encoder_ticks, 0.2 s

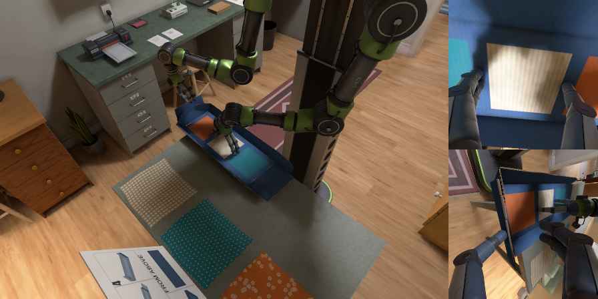R joints 55 3 103 2 -109 -144, 308 -444 114, 0 69 -73, 1 73 69, 53, tips 0 -36 145, 12 34 147, -12 34 147. L joints -55 5 87 25 -59 139, 318 -184 16, 0 1 -100, 2 -100 -1, 126, tips 0 75 145, 12 -74 147, -12 -74 146. Torso joints 718. Base. Camera 823 464 950, -39 -51 -77, -74 67 -7
2672,2082,3217,2069,811,414,53,0,-36,145,12,34,147,-12,34,147,1427,2100,3034,2331,1373,3627,126,0,75,145,12,-74,147,-12,-74,146,718,0,0,2048

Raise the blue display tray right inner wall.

2647,2049,3274,2055,811,434,50,0,-33,145,12,33,146,-12,33,146,1432,2098,3010,2341,1395,3613,117,0,71,147,12,-70,148,-12,-69,148,717,0,0,2048
